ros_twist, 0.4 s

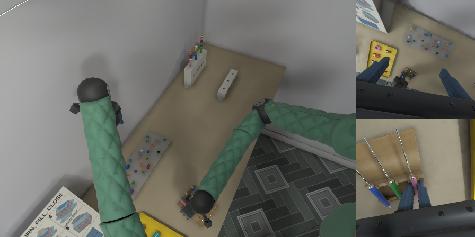R 592 -115 25, 27 -11 -96, 41 91 1, 11. L 888 -150 421, 0 0 -100, 0 -100 0, 110. Base. Camera 501 207 1123, 22 -56 -80, -94 -33 -2

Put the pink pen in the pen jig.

right_twist: {linear: {x: -0.001, y: 0.000, z: 0.082}, angular: {x: -0.01, y: -0.01, z: 0.00}}
right_gripper: {position: 0.008}
left_twist: {linear: {x: 0.000, y: 0.000, z: 0.000}, angular: {x: 0.00, y: 0.00, z: 0.00}}
left_gripper: {position: 0.110}
cmd_vel: {linear: {x: 0.000, y: 0.000}, angular: {z: 0.000}}
